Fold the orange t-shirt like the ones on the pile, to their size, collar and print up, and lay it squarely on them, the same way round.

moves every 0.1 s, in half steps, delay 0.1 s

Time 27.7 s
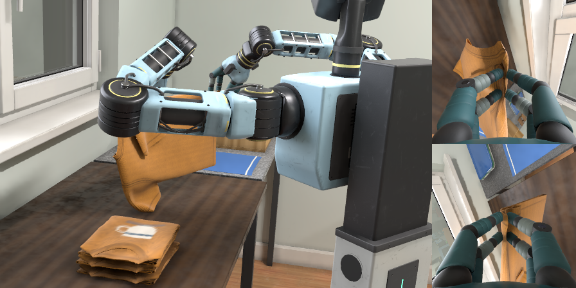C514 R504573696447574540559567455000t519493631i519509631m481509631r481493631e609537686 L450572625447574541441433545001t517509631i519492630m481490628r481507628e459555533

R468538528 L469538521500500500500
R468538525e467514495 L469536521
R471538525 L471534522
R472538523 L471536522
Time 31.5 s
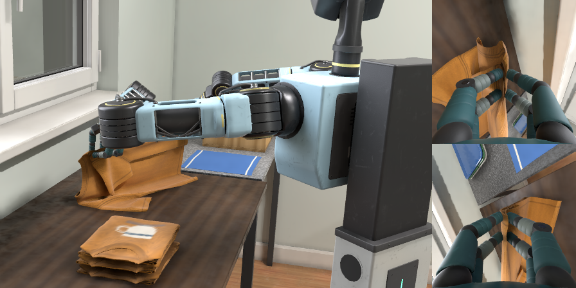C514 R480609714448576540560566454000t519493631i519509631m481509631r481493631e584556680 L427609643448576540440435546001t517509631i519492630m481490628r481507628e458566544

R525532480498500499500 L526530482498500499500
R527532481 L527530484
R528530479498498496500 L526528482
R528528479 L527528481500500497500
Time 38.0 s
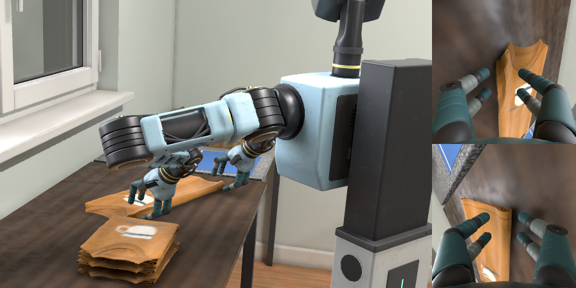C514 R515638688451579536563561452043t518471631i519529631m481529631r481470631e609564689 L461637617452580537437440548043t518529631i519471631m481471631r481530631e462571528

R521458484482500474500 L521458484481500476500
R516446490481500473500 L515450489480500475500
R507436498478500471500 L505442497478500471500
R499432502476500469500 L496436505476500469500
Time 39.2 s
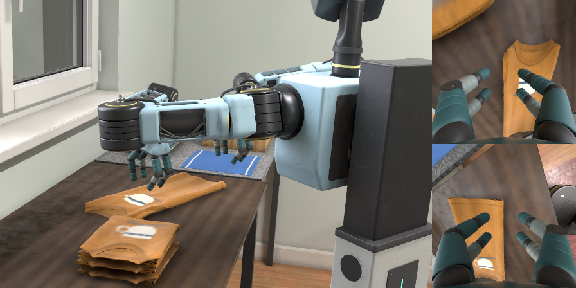C514 R517618687485598511578519441042t518471631i519529631m481529631r481471631e601551687 L463618615486598512422482560042t518529631i519471631m481471631r481529631e459564533

hold
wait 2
B501499502
L504498501500502500500 B501499503
L505498504 B501498504
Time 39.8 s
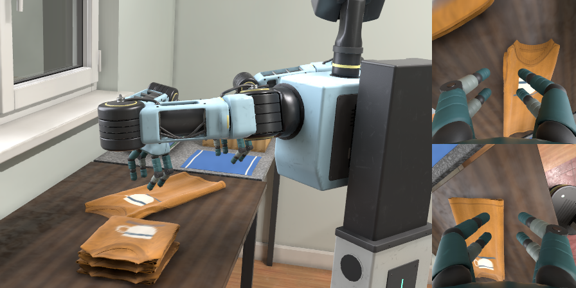C514 R517618687485598512578519441042t518471631i519529631m481529631r481471631e601551687 L463618615486598512422481559042t518529631i519471631m481471631r481529631e460564533

L505498504 B502498505
L506498502500502500500 B503498507
L506500505500504500500 B503497508
L506500505 B503496509
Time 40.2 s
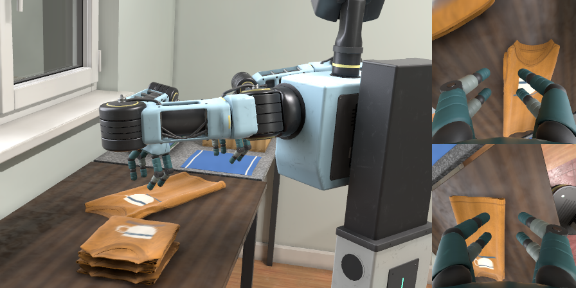C514 R515618687485598511579519442042t518471631i519529631m481529631r481471631e599551689 L463617615486598512421482559042t518529631i519471631m481471631r481529631e460564533

L509498508500506500500 B503496510
L509498508 B504496511
L508498509502506501500 B504496512
L508500509502506501500 B505495513
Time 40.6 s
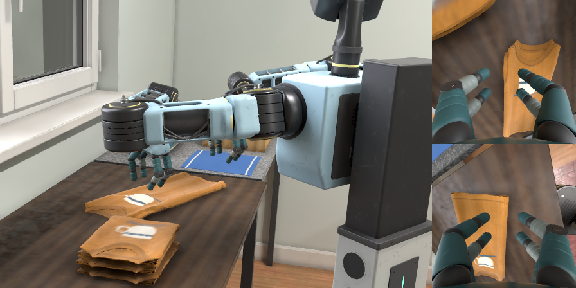C514 R513618687484598511581519444042t518471631i519529631m481529631r481471631e596551691 L463618615486598511422482559042t518529631i519471631m481471631r481529631e461564533

L509498511500508500500 B505494514
L511498512500508500500 B506494515
L510498513500508500500 B506494516
L511498512500508500500 B506494517
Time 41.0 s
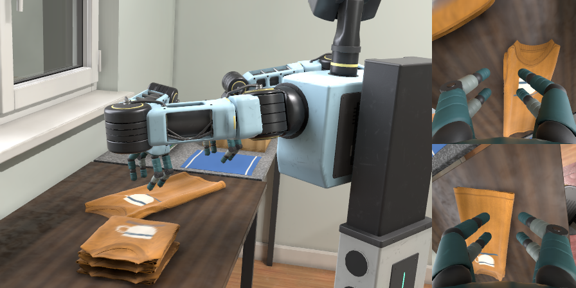C514 R508618687484598510583519448042t518471631i519529631m481529631r481471631e592551695 L463618615486598512422482559042t518529631i519471631m481471631r481529631e463565533

L511500512500508500500 B506493518
L512498513500510500500 B507493519
L513498516500510500500 B507492520
L514498517500510500500 B507492521
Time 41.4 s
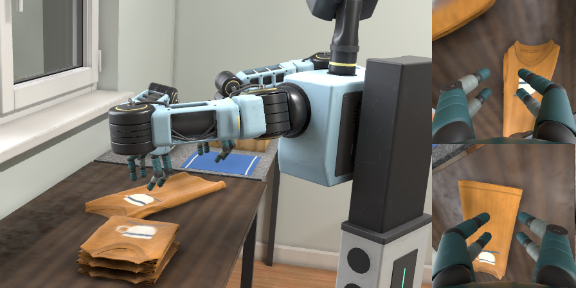C514 R503618686484598509586519452042t518471631i519529631m481529631r481471631e586551699 L462618615486598512421482559042t518529631i519471631m481471631r481529631e465565533

L514498517502510501500 B508492521
L513498516502510501500 B508492522
L513500516500510500500 B508491522
L514500517500512500500 B508491523
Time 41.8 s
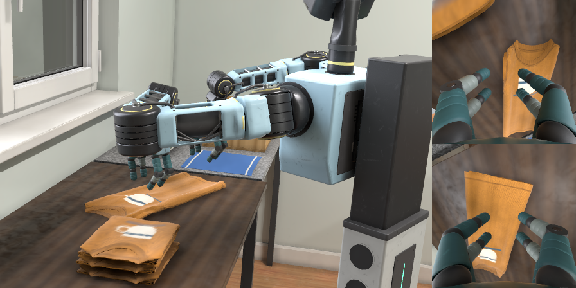C514 R497618686483598508589519458042t518471631i519529631m481529631r481471631e579551703 L462617615485598512422481559042t518529631i519471631m481471631r481529631e468566532

L516498519500512500500 B509491524
L516498519500512500500 B509491524
L513500519500512500500 B509491524
L516500519500512500500 B509491525
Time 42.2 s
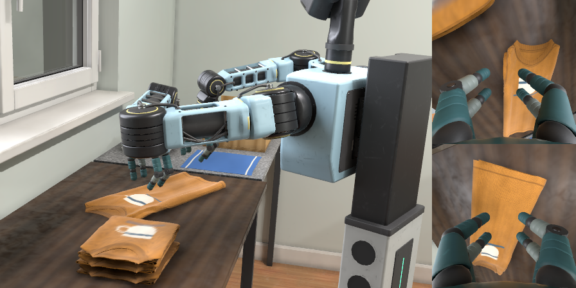C514 R490618685482598507591519464042t518471631i519529631m481529631r481471631e570551708 L463617615486598512422482559042t518529631i519471631m481471631r481529631e470566533

L516498519500512500500 B509491526
L516498519500512500500 B509490526
L514498520500512500500 B509490525
L516498521502512501500 B509490525
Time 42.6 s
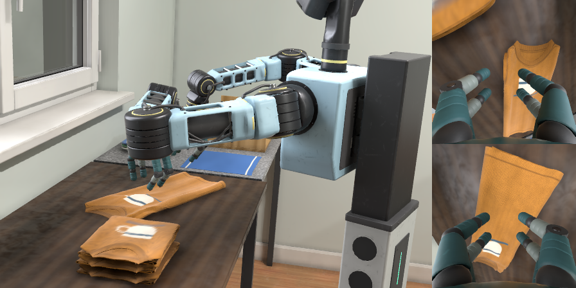C514 R482618683482598506594519471042t518471631i519529631m481529631r481471631e561551712 L462618615486598511421482559042t518529631i519471631m481471631r481529631e473567533

L516498521502512501500 B510490526
L516500519500512500500 B510490526
L516500519500512500500 B509490526
L516500519500512500500 B509491526
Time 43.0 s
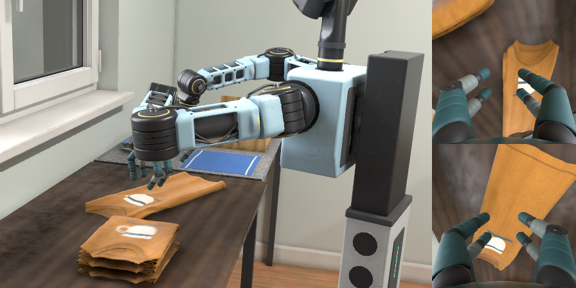C514 R475618681482598504596519478042t518471631i519529631m481529631r481471631e551551716 L462617615485598512421481559042t518529631i519471631m481471631r481529631e476568533

L517498520500514500500 B509491526
L517498520500514500500 B510490525
L514498520500512500500 B509490525
L514498520500512500500 B509491525
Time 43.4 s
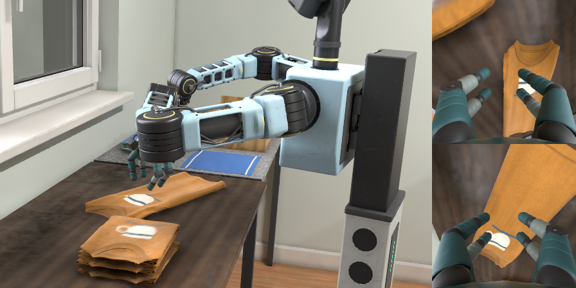C514 R468618678481598503597519485042t518471631i519529631m481529631r481471631e541551718 L463618615486598511422482559042t518529631i519471631m481471631r481529631e479568533

L514498520500512500500 B509491525
L515500516500512500500 B509491524
L514500517500512500500 B508491524
L516500519500510500500 B508491523
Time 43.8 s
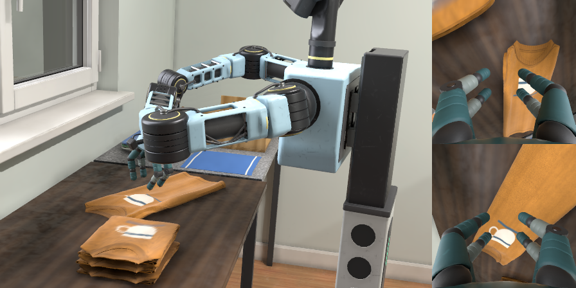C514 R461618675481598502598519492042t518471631i519529631m481529631r481471631e532551720 L462618615486598511422482559042t518529631i519471631m481471631r481529631e481569534

L514498517502510501500 B508491523
L514498517502510501500 B508492522
L513498516500510500500 B508492521
L513500516501510498500 B508492520
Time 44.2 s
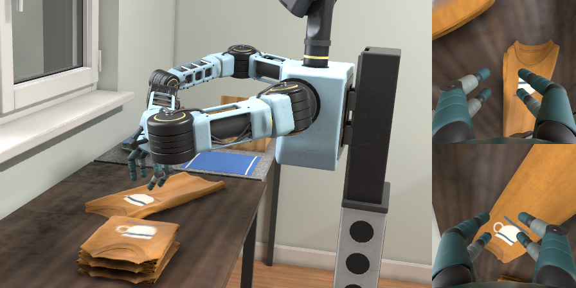C514 R456618671481598500598519499042t518471631i519529631m481529631r481471631e523551721 L463617615485598511421481559042t518529631i519471631m481471631r481529631e484569534

L513500516500510500500 B507492520
L513500516500510500500 B507493519
L512498513500510500500 B506493518
L510498513500508500500 B506494517
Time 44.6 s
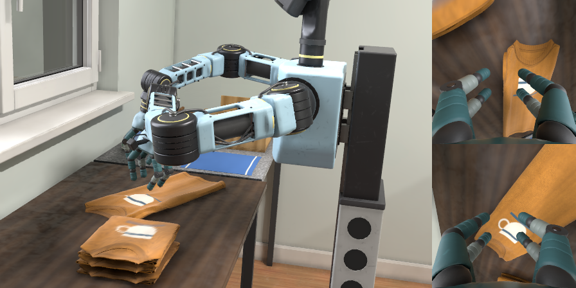C514 R451618668481598499598519505042t518471631i519529631m481529631r481471631e514551722 L463618616485598511421481559042t518529631i519471631m481471631r481529631e486569535

L510498513500508500500 B506494516
L511498512500508500500e495496506 B506494515
L509500511500508500500e495494506 B505494514
L509500511500506500500 B505495513
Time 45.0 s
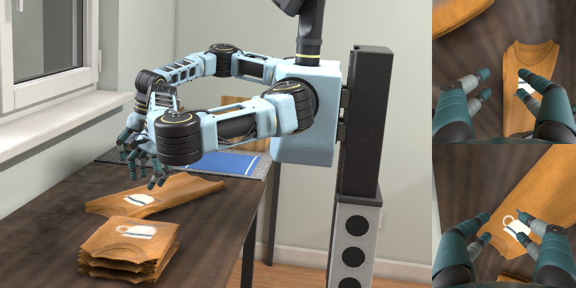C514 R447618665481598498598519509042t518471631i519529631m481529631r481471631e508551722 L462618616486598512422482559042t518529631i519471631m481471631r481529631e487569535

L509498511500506500500 B504496512
L508498509 B504496511
L506498508500504500500 B503496510
L506498508500504500500 B503496509
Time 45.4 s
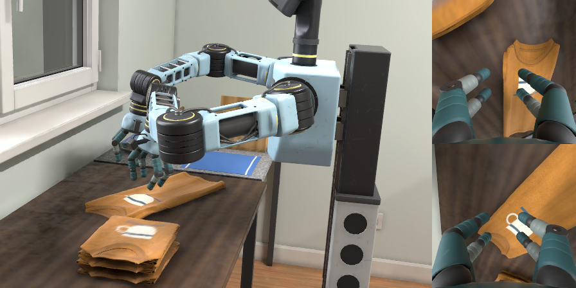C514 R444618663481598498597519513042t518471631i519529631m481529631r481471631e503551722 L463618616486598511422482559042t518529631i519471631m481471631r481529631e488569535

L505500507500504500500 B503497508
L506500505502504501500 B503498507
L505500504 B502498505
L506498502500502500500 B501498504
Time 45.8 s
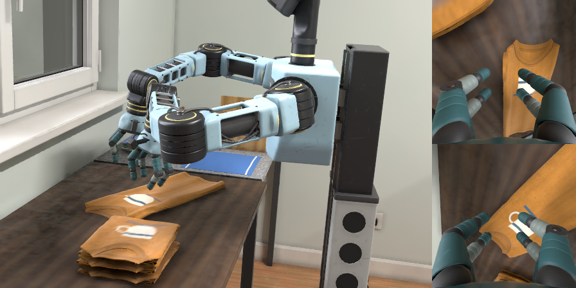C514 R442618661481598497597519515042t518471631i519529631m481529631r481471631e500551722 L462618616486598511422482559042t518529631i519471631m481471631r481529631e489569536

L506498502500502500500 B501499503
L503498503
hold
hold
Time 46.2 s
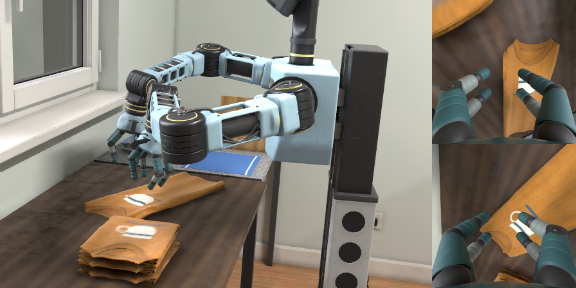C514 R441618661481598497597519516042t518471631i519529631m481529631r481471631e498551722 L463617616485598512422481560042t518529631i519471631m481471631r481529631e489569535

hold
R503498503500498500500t500496500i500503500m500504500r500497500 L505498504500496500500t500504500i500496500m500496500r500504500
R505498504501496498500t500484500i500515500m500516500r500485500 L508498507500492500500t500516500i500484500m500485500r500516500
R506500508501492498500t500482500i500518500m500519500r500482500 L511500509500486497500t500519500i500481500m500482500r500518500
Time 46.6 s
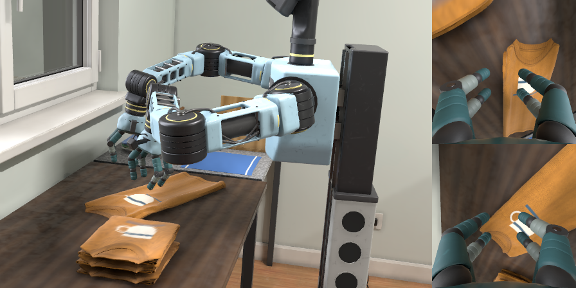C514 R441618661481598497597519517045t518469631i519530631m481530631r481470631e499551722 L463617616485598512421481559045t518531631i519470631m481469631r481531631e489569536

R508500509501490498500 L514500512500480497500r500515500
R508500512501486496500 L515500516501474496500
R508500512501484496500i500504500r500496500 L519498521501470496500t500502500m500496500
R508502515502482494500t500499500 L522500527500464494500
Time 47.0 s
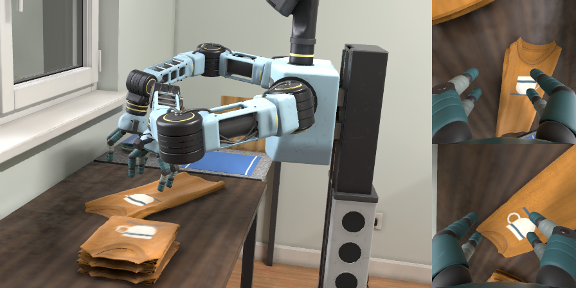C514 R442618662483599497596517523078t518453631i519547631m481547631r481453631e499551723 L465618618486598510414483548079t518548631i519453631m481453631r481547631e488569538

R510504516502480494500 L524502531500460494500
R511506518502480494500 L524504534498458493500
R511508518504480495500 L524504534500458494500
R511510518504478495500 L521504534500458494500
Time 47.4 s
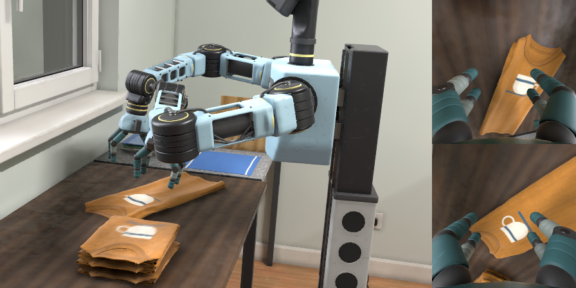C514 R444619665487599496593513535079t518452631i519548631m481548631r481452631e500552724 L468618623488599506405486527080t518548631i519452631m481452631r481548631e485571544

R511510515504478493500 L518504531501456493500
R511510512504478493500 L518506531501456493500
R512512510504478493500 L518508531501456493500
R514512512504478495500 L517508533500458494500
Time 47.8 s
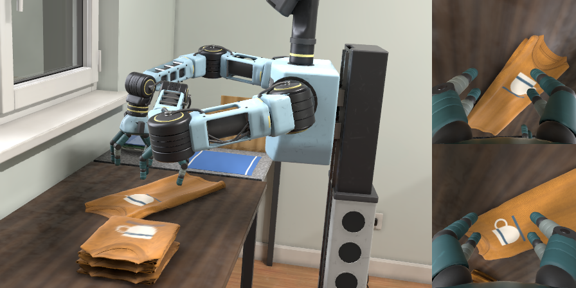C514 R445621667492600497588509547079t518452631i519548631m481548631r481452631e501553725 L472619629490599504400490500080t518548631i519452631m481452631r481548631e483572551

R515512513502478494500 L515508534500458494500
R512512513502478494500 L515508534500458494500
R511514512502478494500 L517510533501458493500
R512516510504478495500 L515512534501458493500
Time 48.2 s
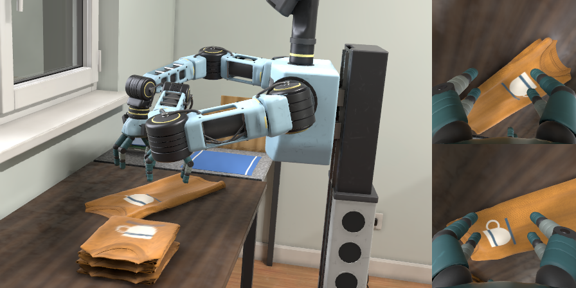C514 R448623670495600498581505558079t518452631i519548631m481548631r481452631e501554727 L474621635493600501403494475080t518548631i519452631m481452631r481548631e481575558

R512516510504480495500 L514514536502456494500
R513514509504480495500 L513514537501456496500
R512516508502482494500 L511514536501458496500
R512518508501482496500 L510516535501460496500
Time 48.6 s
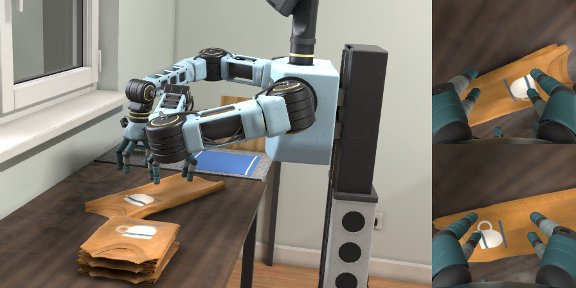C514 R449626672499600499573501568079t518452631i519548631m481548631r481452631e501555727 L476623641497600500413498450080t518548631i519452631m481452631r481548631e481577565

R512524508501486498500 L508520533501464496500
R511528509500488500500 L507528535500468497500
R512532508500488500500 L507536535501472498500
R512532508500488500500 L508540533502476501500
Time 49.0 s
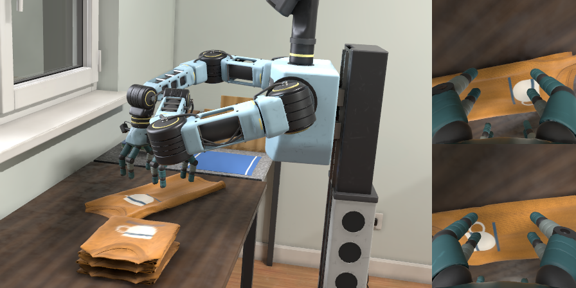C514 R451631673500600500567500574079t518452631i519548631m481548631r481452631e502557728 L477627648500600499426499433080t518548631i519452631m481452631r481548631e481580571

R512532505500490500500 L507542529502478501500
R510528503502492501500 L508538525502482501500
R509524502500494500500 L506536521502484501500
R507518501500494500500 L507528516502488501500
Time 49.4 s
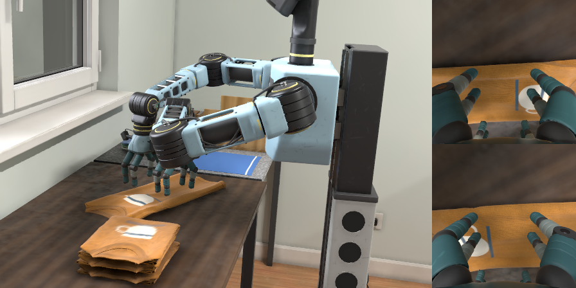C514 R453636674500600500562500578080t518452631i519548631m481548631r481452631e502559729 L479635653500600500435500424080t518548631i519452631m481452631r481548631e482583577

R507514501 L504520511502492501500
L505512507
L503506503500498500500
hold
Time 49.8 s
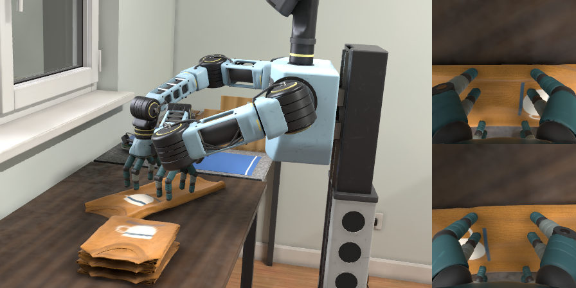C514 R453639675500600500561500580080t518452631i519548631m481548631r481452631e503561729 L479638655499600500439500421080t518548631i519452631m481452631r481548631e483585579

hold
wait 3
R501498496 L501498496
hold
hold
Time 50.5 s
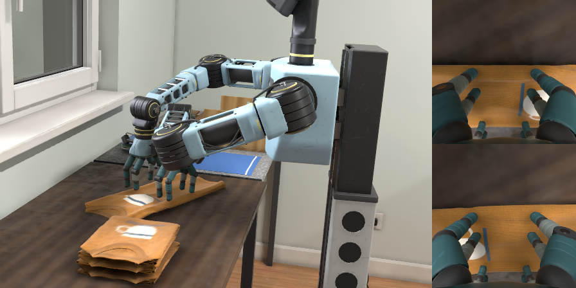C514 R453639675500600500561500580080t518452631i519548631m481548631r481452631e503561729 L479639655500600500439500420080t518548631i519452631m481452631r481548631e483585579

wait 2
R497500500 L497502500
R496502502 L495504503
R495506503 L493506505
R496510502 L495508503
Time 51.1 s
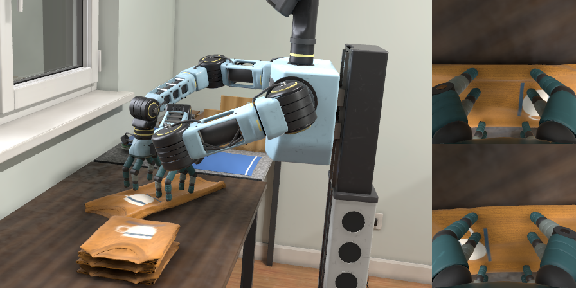C514 R453639674500600500561500580080t518452631i519548631m481548631r481452631e502561729 L478639655500600500439500420080t518548631i519452631m481452631r481548631e483585579

R497512500 L497510503
R498512499 L500512500
R501510498 L503510500
R501508498 L504508498
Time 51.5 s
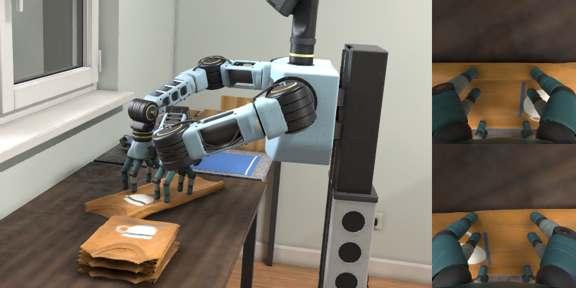C514 R452641675500600500561500580080t518452631i519548631m481548631r481452631e502562728 L478641656500600499439499421080t518548631i519452631m481452631r481548631e484586580

R501506498 L501506498
L501502498
hold
hold
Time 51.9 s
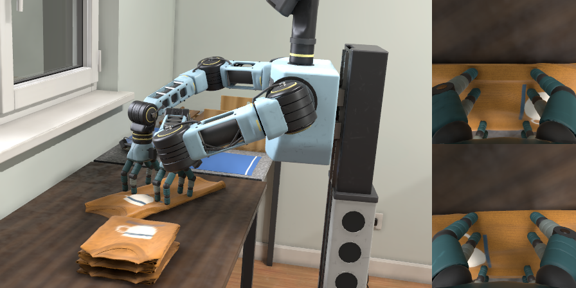C514 R452642675500600500561500580080t518452631i519548631m481548631r481452631e502563728 L478642656500600500439500420080t518548631i519452631m481452631r481548631e484586580

hold
R503500500 L501502498
R503504500 L501504498
R503506500 L501508498
R501508498 L501508498
R501508498 L503508497
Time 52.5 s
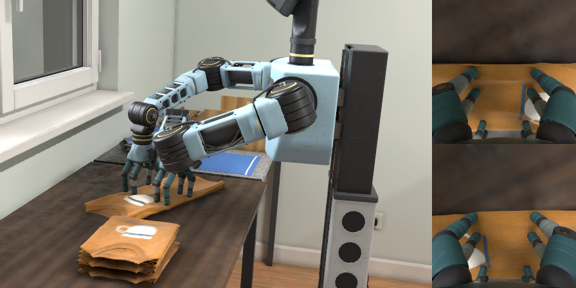C514 R452643675500600500561500580080t518452631i519548631m481548631r481452631e502563728 L478643656500600500439500420080t518548631i519452631m481452631r481548631e484587580

R501508498 L504508498
R501508498 L503508497
L501506498
hold
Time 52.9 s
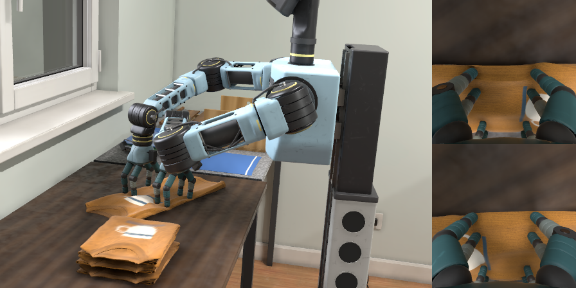C514 R452644675500600500561500580080t518452631i519548631m481548631r481452631e502564727 L478644656499600500439499421080t518548631i519452631m481452631r481548631e484587580

hold
hold
hold
Rm500499500
hold
hold
hold
Rm500499501
Lt501500500i500501501m500500501
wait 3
Rt500504500i500496500m500495501r500505500 Lt500495500i500504500m500504500r500495500
Rt500505500m500495500 L501506498
Ri500495500 Lt499495500r500495500
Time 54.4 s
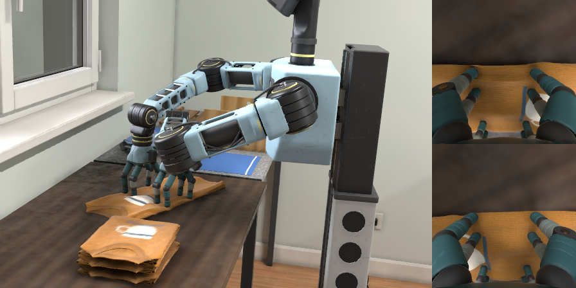C514 R452644675501600500561500580078t518454631i519547631m481548631r481453631e502564727 L478644656500600500439500421078t519546631i519453631m481453632r481547631e484587580

Rt500505500i500495500r500505500 Lt499495500i500504500m500504500r500494500
Rt500505500i500495500m500495500r500506500 Lt500495500i500504500m500504500
Rt500505500i500495500m500494500 Lt500495500i500505500m500504500r500494500
Rt500505500i500495500r500506500 Lt500495500i500505500m500504500r500494500
Rt500505500i500495500m500494501r500506501 Lt500495500i500505500m500505500
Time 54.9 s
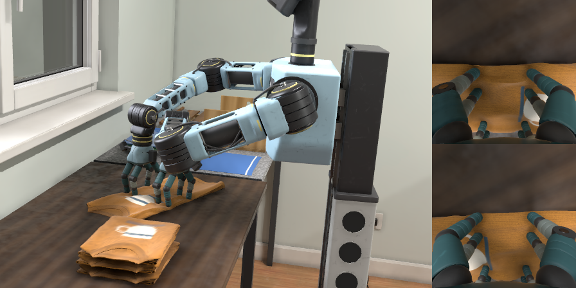C514 R452644675500600500561500580067t518460631i519543631m481546631r481455631e502564727 L478644656499600500439500420070t519542631i519456631m481455631r481543631e484587580

Rt500505500i500495500m500494501r500506501 Lt500494500i500505500r500494500
Rt500505500i500495500m500494501r500501501 L501506498i500505500m500505500
Rt500505500i500500501 Lt500495500i500505500m500505500r500494500
Rt500505500i500501500 Lt500495500i500501500m500505500
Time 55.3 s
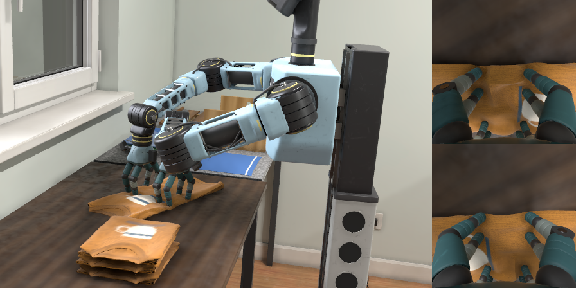C514 R452644675500600500561500580057t518465631i519539631m481544631r481458631e502564727 L478644656499600500439499420062t518537631i519459631m481457631r481539630e484587580

Rt500505500m500495500 Lt500495500i500499500m500501500r500495500
Rt500505500 Lt500495500r500495500
Rt500505500m500499500 Lt500495500m500499500r500495500
Rt500505500 Lt500495500
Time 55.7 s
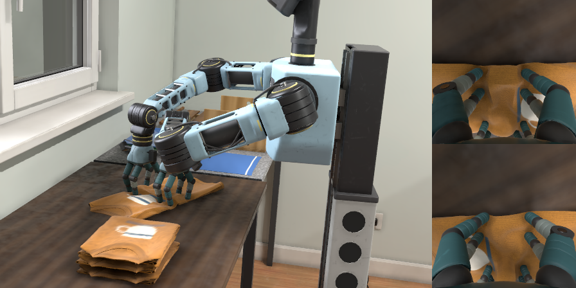C514 R452644675500600500560500580053t518471631i519540631m481542631r481457631e502564727 L478644656499600500439499420058t518533631i519460631m481459631r481535630e484587580

Rt500505500 Lt500495500r500495500
Rt500506500 Lr500500501
Rt500505500 Lt500495500
Rt500506500 Lt500500501i500501500m500501500r500500501
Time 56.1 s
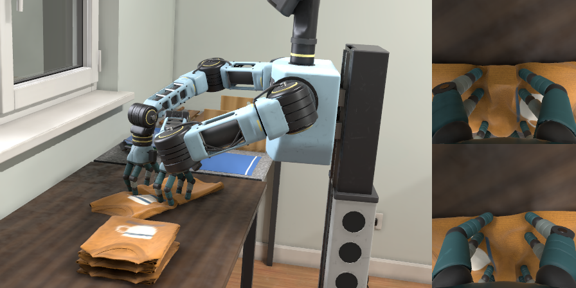C514 R452644675500600499560500580047t518477631i519540631m481543631r481457631e502564727 L477644656499600500439499420054t518529631i519459631m481458631r481533630e484587580

Rt500506500 Lt500497499i500507500m500507500r500494499
Rt500506500 Lt500494498i500513499m500513499r500488498
Rt500506500 Lt500492498i500514499m500514499r500486498
Rt500506500 L503506500t500493499i500512499m500513499r500488498
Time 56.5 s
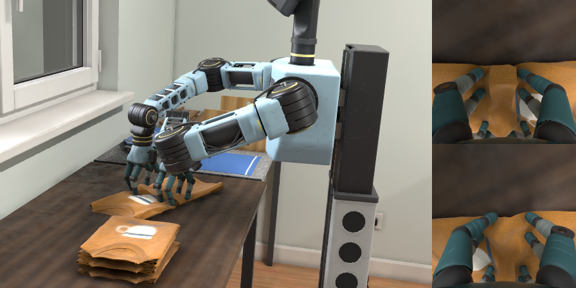C514 R452644675500600499561500580040t518484631i519540631m481543631r481457631e502564727 L478644656499600500439499420048t518527630i519463631m481462631r481530630e484587580

Rt500506500 Lt500493499i500510499m500510499r500490498
Rt500506500 Lt500494500i500508499m500509499r500491499
Rt500506500 L501506498t500494500i500507499m500508499r500492499
Rt500506500 Lt500495500i500507499m500507499r500493499
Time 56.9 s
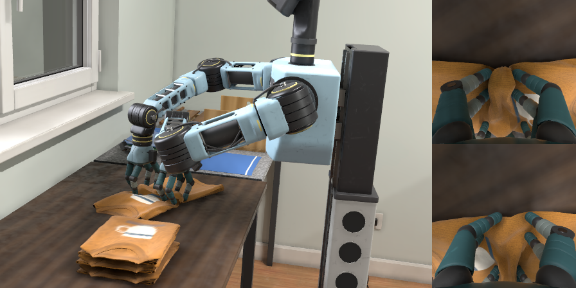C514 R452644675500600499560500580033t518491631i519540631m481543631r481457631e502564727 L478644656499600500439500420028t518518629i519475630m481474630r481519629e484587580

Rt500506500 Lt500495499i500506499m500507499r500494499
Ri500499500 Lt500495499i500506499r500494499
Rt500504498i500493500m500492500r500507500 Lt500495499i500505499m500506499
Rt500506496i500487499m500486500r500513499 Lt500496500i500505500r500495500
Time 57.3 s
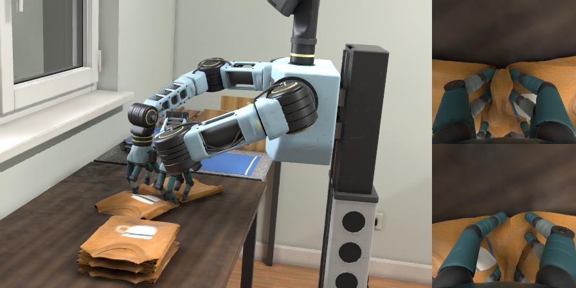C514 R452644675500600499560500580026t518497632i519540631m481543631r481457631e502564727 L478644656500600500439500420017t518513629i519480629m481479629r481513628e484587580

Rt500507496i500485498m500484499r500515499 Lt500496500i500505499m500505499r500496499
Rm500486499r500514499 Lr500495499
Rt500505499i500491499m500489499r500511499 Lt500496500i500505499m500505500r500495499
Ri500493499m500491499r500509499 Li500505499
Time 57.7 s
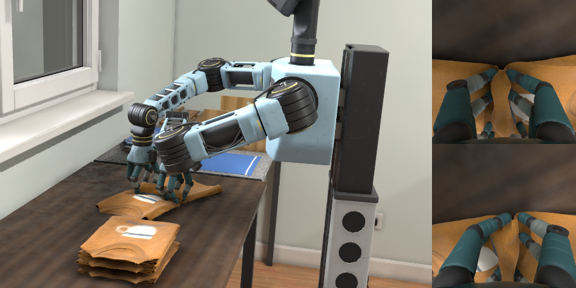C514 R452644675500600500561500580007t518504628i519527630m481532630r481468630e502564727 L478644656500600500439500420011t518510629i519483629m481482628r481510628e484587580

R503504500m500492499r500507499 Lt500497499i500505499m500505499r500495499
Ri500495499m500493499r500507499 Lt500496499i500506499m500506499r500495499
Ri500495499
Rm500496500
